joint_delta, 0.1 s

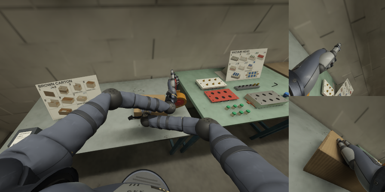R joints 57 3 -105 70 -2 -62 102, 580 83 835, 34 5 -94, 93 12 35, 30, tips 56 104 74, 27 143 97, 4 154 101, -18 145 97, -40 122 85. L joints 72 -1 -109 69 -35 -73 -139, 667 -143 1141, 61 -73 31, -76 -64 0, 0, tips 67 -94 80, 22 -52 79, 5 -45 73, -12 -43 71, -29 -48 74. Torso joints 800. Base. Head 9 47. Camera 126 12 1512, 67 11 -73, 16 -99 0

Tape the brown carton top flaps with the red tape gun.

R499496502484539517479485t503499501i500494507m500490511r501494506l500501500 L500499502494503502499500t497499500i500501497m500499496r500499497l500500499 B500500500
